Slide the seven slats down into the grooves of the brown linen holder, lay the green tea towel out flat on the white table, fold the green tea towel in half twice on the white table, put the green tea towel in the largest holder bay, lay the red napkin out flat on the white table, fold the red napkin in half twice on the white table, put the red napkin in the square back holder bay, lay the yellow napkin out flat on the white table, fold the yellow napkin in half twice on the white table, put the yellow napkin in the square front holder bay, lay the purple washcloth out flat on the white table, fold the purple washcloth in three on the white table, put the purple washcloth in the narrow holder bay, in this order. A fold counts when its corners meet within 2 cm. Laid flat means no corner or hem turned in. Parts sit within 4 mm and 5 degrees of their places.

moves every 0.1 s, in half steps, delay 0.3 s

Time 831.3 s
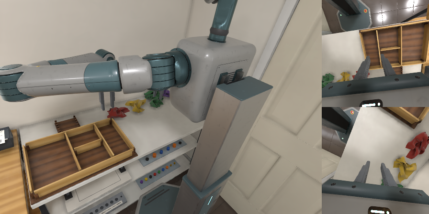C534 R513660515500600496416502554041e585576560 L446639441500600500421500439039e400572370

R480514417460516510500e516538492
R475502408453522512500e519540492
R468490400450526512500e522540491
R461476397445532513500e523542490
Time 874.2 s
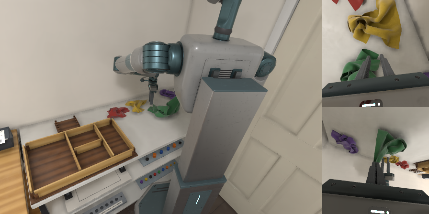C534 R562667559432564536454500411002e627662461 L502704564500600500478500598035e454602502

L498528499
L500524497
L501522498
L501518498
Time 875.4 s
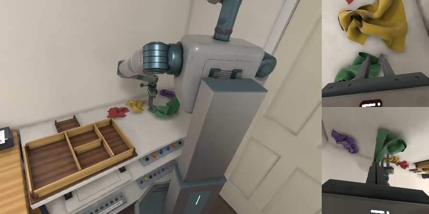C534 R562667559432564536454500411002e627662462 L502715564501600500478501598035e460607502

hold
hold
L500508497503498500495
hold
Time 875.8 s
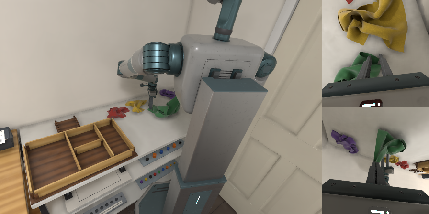C534 R562667559432564536454500411002e626662462 L502715564501600499479501598030e460608502

L498508496502498501497
L500508497502500501500
L498508499502500501497
hold
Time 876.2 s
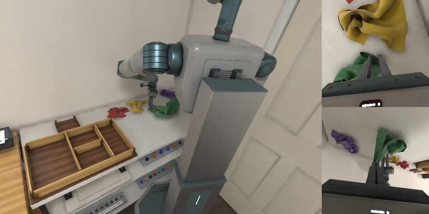C534 R562667559432564536454500411002e626662462 L503715564501600500478501598022e460608502

L497508498502500501497
hold
L498508496502500501497
hold
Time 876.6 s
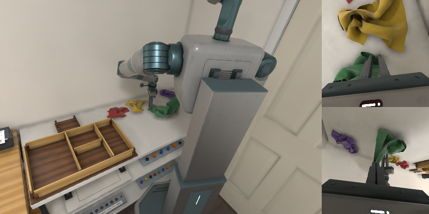C534 R562667559432564536454500411002e626662462 L503715564501600499478501598020e460608502

L497508498502500501497
hold
L497508498502498501497
hold
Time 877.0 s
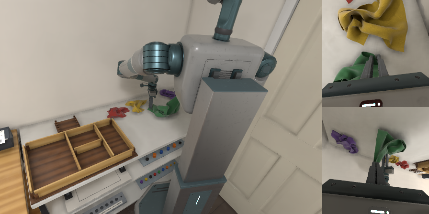C534 R562667559432564536454500411002e626662462 L503715564501600500479501598013e460608502

L497508498502500501497
hold
L497508498502500501495
hold
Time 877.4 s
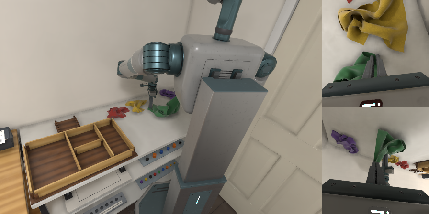C534 R562667559432564536454500411002e626662462 L503715564501600500478501598004e460608502

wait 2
R506506492498500496500 L496506495
R512514484496500492500 L496502495
R520528470492500484500 L494496491
R527540458489500479500 L494488488
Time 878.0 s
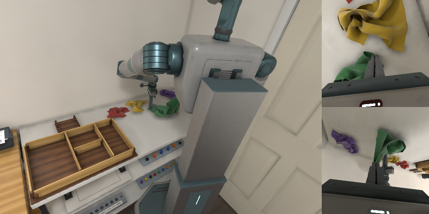C534 R562667559432564536454500411002e626662462 L503715564501600500478500598002e459608502

R534550448485500473500 L493482487
R541554443485500471500 L495478486
R544556443483500469500e515498487 L494480488
R544558443481500468500 L497486490
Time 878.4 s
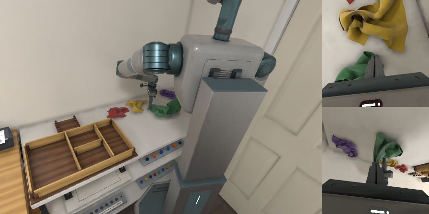C534 R565671556437570533454501411002e629663460 L502714564501600500478500598002e458607501

R541558443481500468500 L499490494
R540558445483500469500
R534558448485500471500
R531558453485500471500
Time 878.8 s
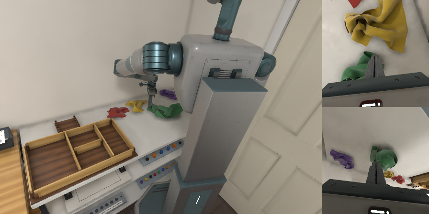C534 R572680546450582526454500411002e632662457 L501711562501600501478500598002e455606501

R526558457485500471500
R524560463486500472500
R522560464485500473500
R522560464485500473500e490500500
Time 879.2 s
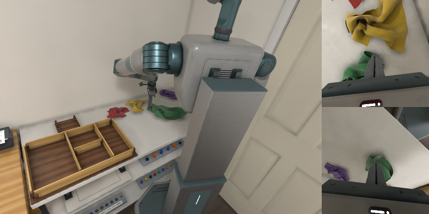C534 R578690538465592518454500411002e635662455 L501711562501600500478500598002e455605501

R520556467487500475500
R519550469489500479514
R513536477492500484509
R511522483496500489514
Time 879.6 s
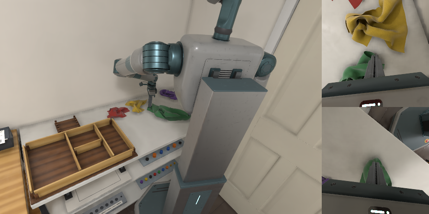C534 R582701532480598510454500411002e635662455 L501711562501600500478500598002e455605501

hold
R502504494
R501500498498500499500
R501500498500500500510
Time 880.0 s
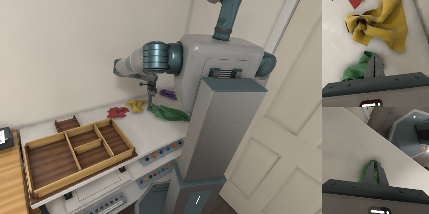C534 R584708528491599505454500411011e634662454 L501711562501600500478500598002e455605501

hold
R501498498500500500503
hold
hold
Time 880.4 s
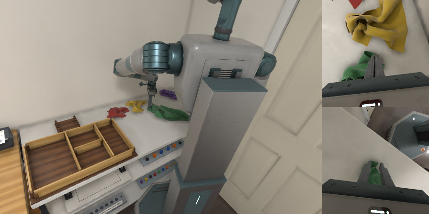C534 R585708527492600504454500411031e634662454 L501711562501600500478500598002e455605501

hold
hold
hold
hold
